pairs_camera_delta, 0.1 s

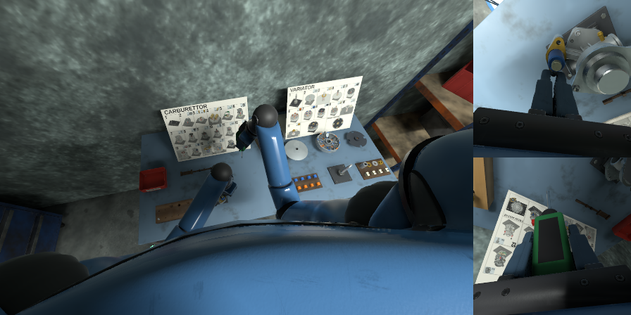R 28 -64 756, -25 26 93, -62 70 -36, 46. L -49 158 843, 2 46 89, -84 -47 26, 8. Base. Camera 930, 0 -46 -89

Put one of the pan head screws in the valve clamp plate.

R: position x=+0 y=+0 z=-1 rotation rx=+0.1 ry=+0.0 rz=+0.0 grip=-14 | L: position x=+1 y=+2 z=+1 rotation rx=+0.0 ry=-0.2 rz=+0.1 grip=-8 | base forward=+0 left=+0 turn_left=+0.0
